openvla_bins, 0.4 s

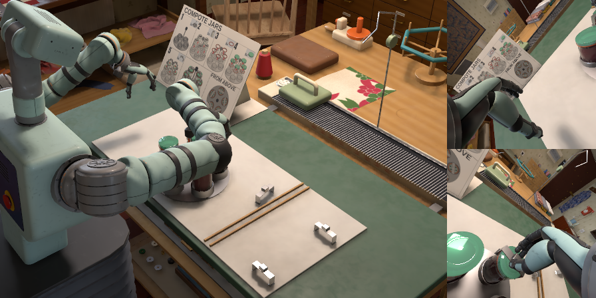R -19 -28 1810, 1 80 60, 96 -17 21, 14, tips 13 24 105, 18 52 105, 4 50 106. L -260 -182 1958, 1 80 60, -82 35 -45, 72, tips 13 3 104, 18 -82 105, 4 -81 105. Base. Camera 1195, -1 -80 -60

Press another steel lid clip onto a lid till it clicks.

147 129 104 128 123 124 87 128 122 128 128 135 128 128 137 128 128 128 128 128 128 128 229 128 128 128 128 128 128 128 128 128 128 128 128
